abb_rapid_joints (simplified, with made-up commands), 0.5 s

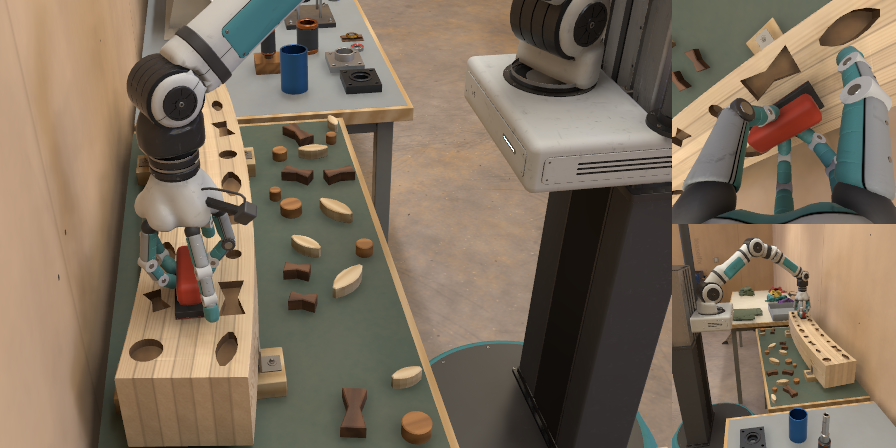R joints -26 45 77 0 57 26, 640 278 186, 0 0 -100, 100 0 0, 30, tips 0 -22 146, 90 -29 145, 14 19 146, -13 19 146, -89 -29 145. Torso joints 695. Base. Camera 580 1144 826, -13 -82 -56, -99 15 0
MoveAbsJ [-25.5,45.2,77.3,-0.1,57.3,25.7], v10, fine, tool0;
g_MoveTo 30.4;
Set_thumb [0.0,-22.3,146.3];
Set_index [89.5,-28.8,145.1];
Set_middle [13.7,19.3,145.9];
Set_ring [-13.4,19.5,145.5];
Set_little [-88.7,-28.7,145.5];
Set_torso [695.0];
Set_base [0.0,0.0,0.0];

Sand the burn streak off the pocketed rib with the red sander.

MoveAbsJ [-19.9,41.9,84.3,-0.1,53.6,20.0], v150, fine, tool0;
g_MoveTo 15.3;
Set_thumb [0.0,3.1,131.0];
Set_index [89.2,-28.6,145.3];
Set_middle [5.4,-1.4,133.9];
Set_ring [-5.5,-0.3,134.6];
Set_little [-88.6,-28.8,145.5];
